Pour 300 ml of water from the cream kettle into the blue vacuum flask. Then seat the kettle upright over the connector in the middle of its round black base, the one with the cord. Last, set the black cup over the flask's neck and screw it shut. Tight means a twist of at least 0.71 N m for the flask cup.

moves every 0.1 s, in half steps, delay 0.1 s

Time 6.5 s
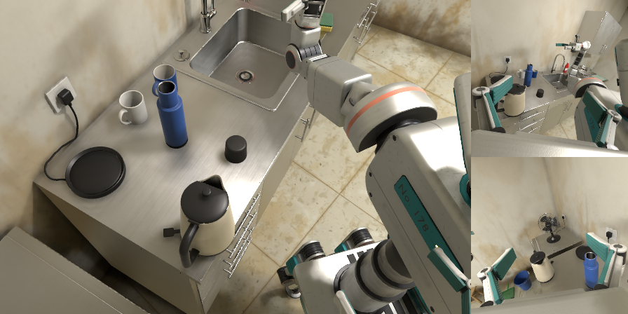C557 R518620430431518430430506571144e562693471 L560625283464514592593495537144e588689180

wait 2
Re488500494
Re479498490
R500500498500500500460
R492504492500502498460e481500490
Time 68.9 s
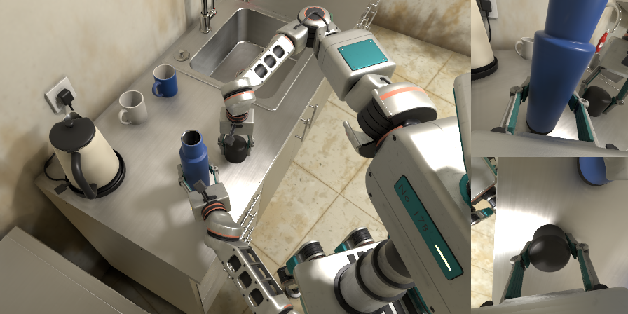C557 R509741413500600500400500505071e565669476 L478723385466527590593500536071e552694260

R500476500
R500452500
R500432500500498500500
R500412498500492498500
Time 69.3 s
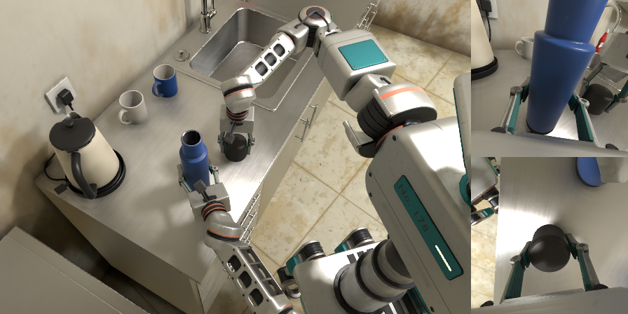C557 R509737413500600499400500505071e566668476 L478723385466527590593500536071e552694260

R497398497502486498500
R497390497502480498500
R495388497502476500500
R495388497500474500500
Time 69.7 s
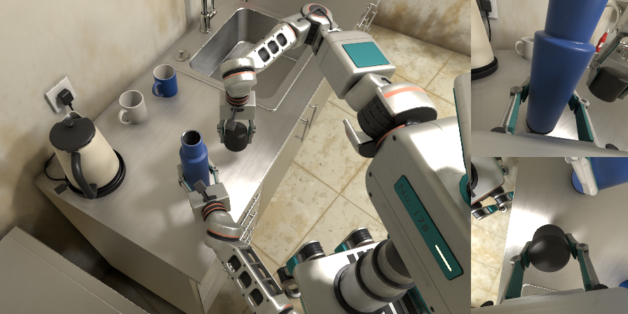C557 R509721412500600499400500498071e564666475 L478723385466527590593500536071e552694260

R495388495500474500500
R492388494500474498500
R492388492502472498500e470446478
R490388490502472498500e472438476
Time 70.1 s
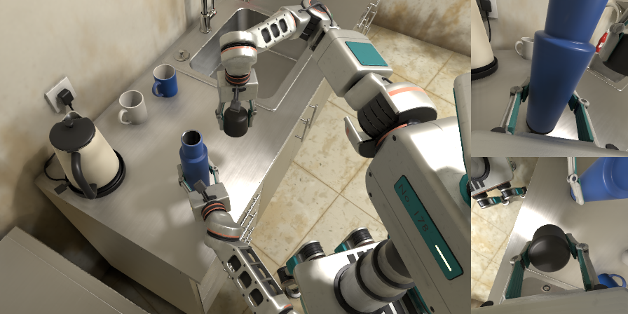C557 R508701412500600499402500482071e561661473 L478723385466527590593500536071e552694260

R490388490502472500500
R487400487500470500500
R484414483500468500500
R479438478500464500500
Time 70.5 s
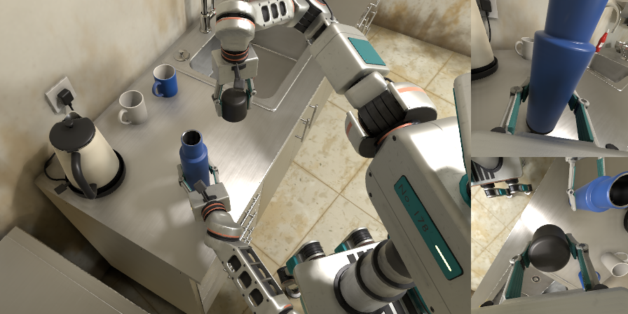C557 R506682410501600500406500466071e556650469 L478723385466527590593500536071e552694260

R474458475500460500500
R471476470500456500500
R465486465500454500500
R462494459500454500500
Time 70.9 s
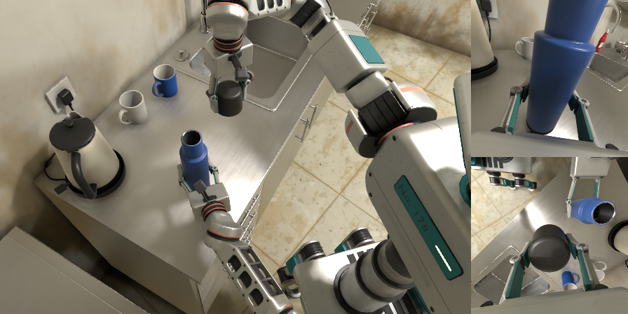C557 R502673406501600500417501445071e552642464 L478723385466527590593500536071e552694260

R457498456498454502500
R454500453498454502500
R450500452498454502500
R447500447498454500500
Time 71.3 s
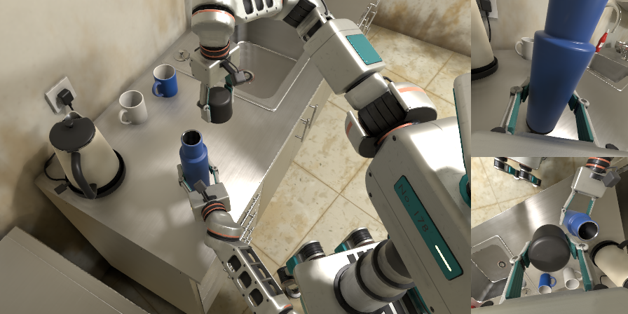C557 R495672398501600500435501424071e546637457 L478723385466527590593500536071e552694260

R444500443498454500500
R444500443498456500500
R447500447500460502500
R457500456500470502500
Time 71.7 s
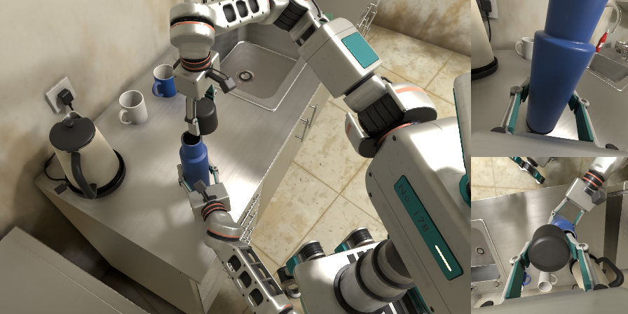C557 R486672389502600500459501409071e539633448 L478723385466527590593500536071e552694260

R471500470500480502500
R484500485498490502500
hold
hold
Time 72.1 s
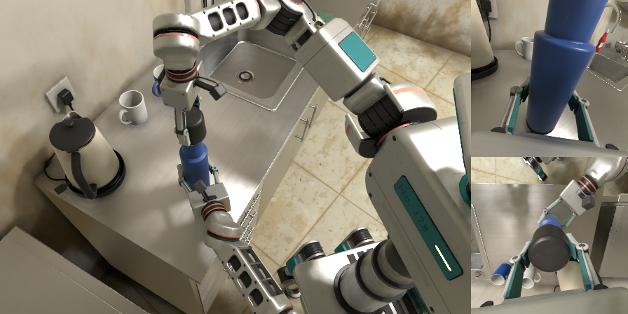C557 R480672383501600500473501404071e534631441 L478723385466527590593500536071e552694260

hold
R500502500
R500506500
R500510502
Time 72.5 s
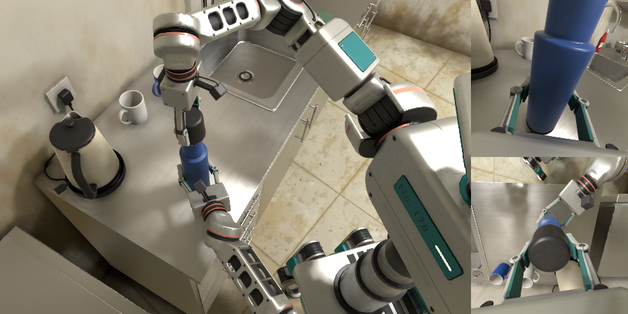C557 R479672383501600500473500404071e534631441 L478723385466527590593500536071e552694260

R500514502
R500514502
R500514502
R500514502
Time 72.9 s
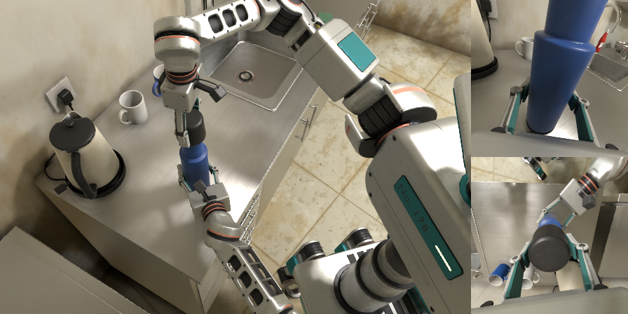C557 R479674383501600500473500404071e534632442 L478723385466527590593500536071e552694260

R500514502
R500514500
R500514500
R500514500
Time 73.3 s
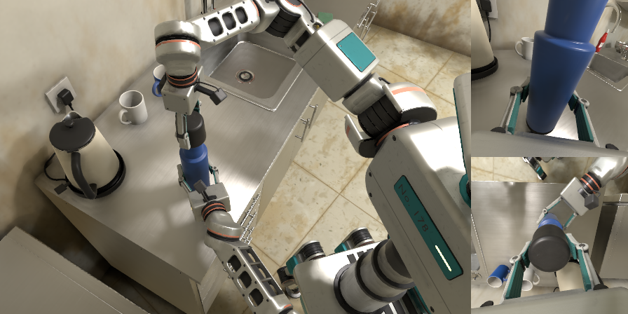C557 R480677383501600500473500404071e534634443 L478723385466527590593500536071e552694260

R500514500
R500498500
hold
hold
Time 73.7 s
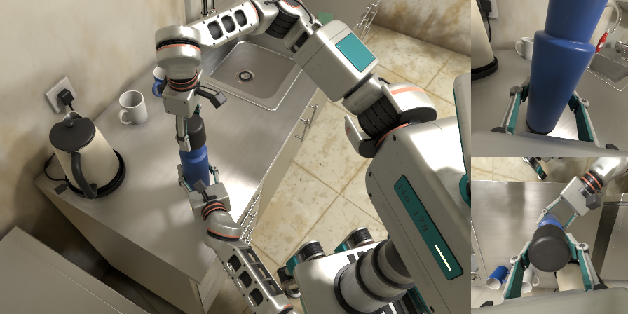C557 R479679383501600500473500404071e534635443 L478723385466527590593500536071e552694260

hold
hold
hold
hold
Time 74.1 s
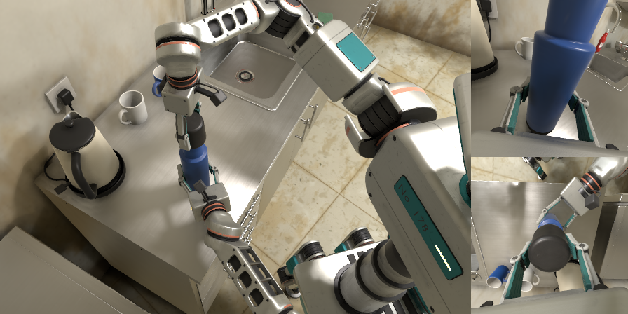C557 R480678383501600500473500404071e534634443 L478723385466527590593500536071e552694260

R497498497
R497496497
hold
R500502498
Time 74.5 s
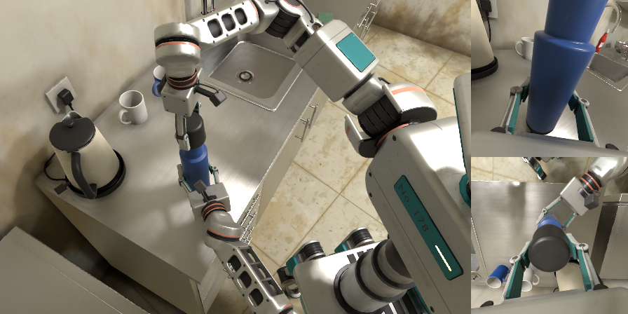C557 R479677383501600500473500404071e534634443 L478723385466527590593500536071e552694260

R500508500
R500512500
R500512500
R500514500
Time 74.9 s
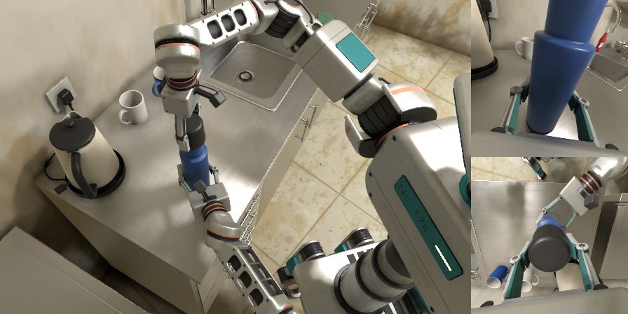C557 R479678383501600500473500404071e534634443 L478723385466527590593500536071e552694260

R500514500
R500514500
R500514500
R500514500
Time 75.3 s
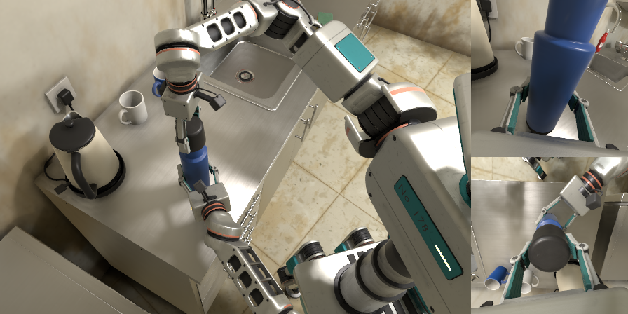C557 R479681383501600500473500404071e534636443 L478723385466527590593500536071e552694260

R500514500
R500514500
R502514500
R502514500
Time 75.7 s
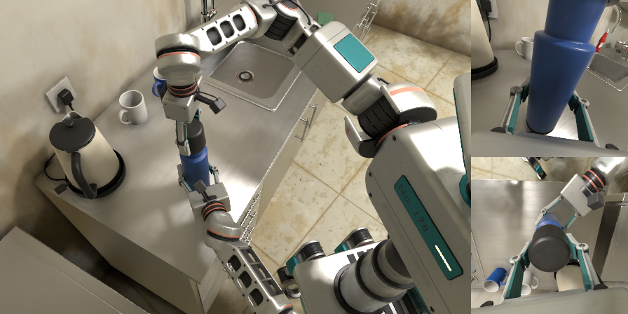C557 R479683383501600500473500404071e533637444 L478723385466527590593500536071e552694260

R500512500
R500512500
R500514500
R500514500
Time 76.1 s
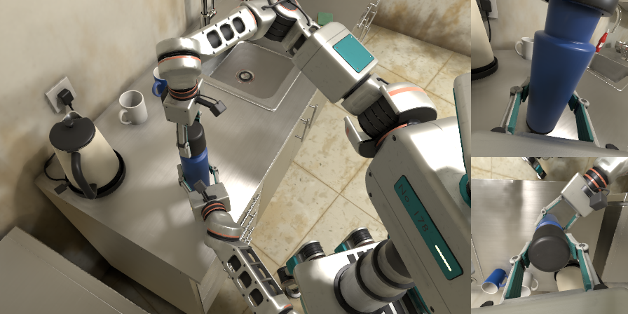C557 R479686383501600500473500404071e533638445 L478723385466527590593500536071e552694260

R500514500
R500512500
R500514500
R500514500
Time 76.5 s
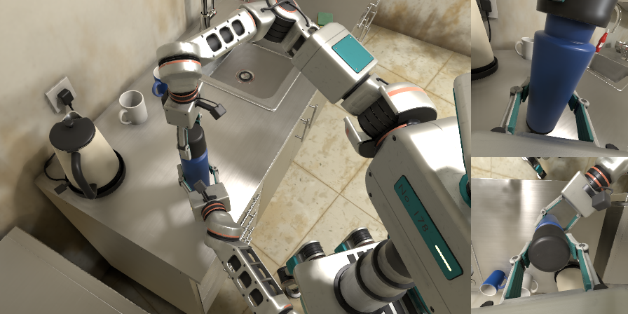C557 R479688383501600500473500404071e533640445 L478723385466527590593500536071e552694260

R500514500
R500514500
R500514500
R500500500
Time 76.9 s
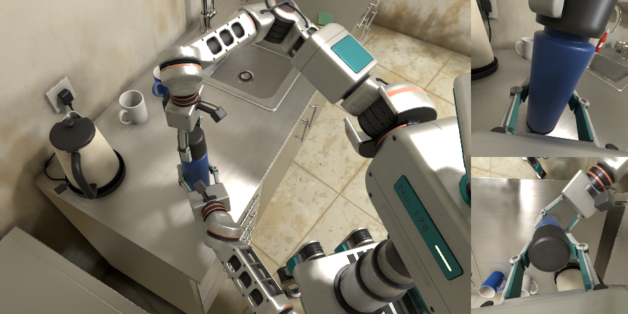C557 R479690382501600500473500404071e533641445 L478723385466527590593500536072e552694260

hold
hold
hold
hold
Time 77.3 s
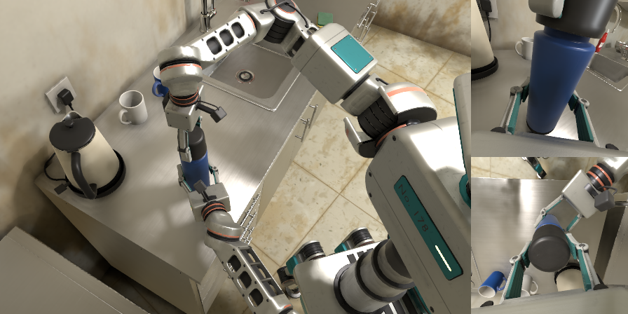C557 R479690382501600500473500404071e533641445 L478723385466527590593500536071e552694260

hold
R498500500500512500500
R498502500500544500500
R498502500500576500500
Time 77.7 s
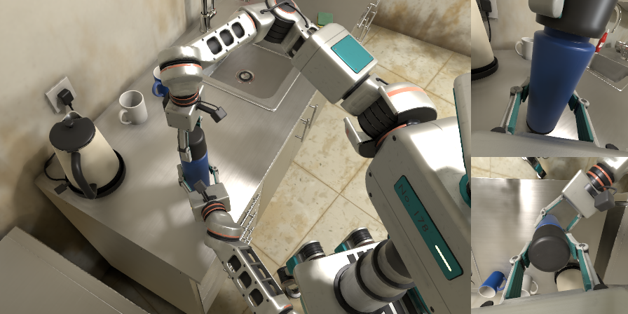C557 R479690382501600500472500404071e533641445 L478723385466527590593500536071e552694260

R500504500500596500500
R500504500500602500500
R500504500500604500500
R498502500500604500500
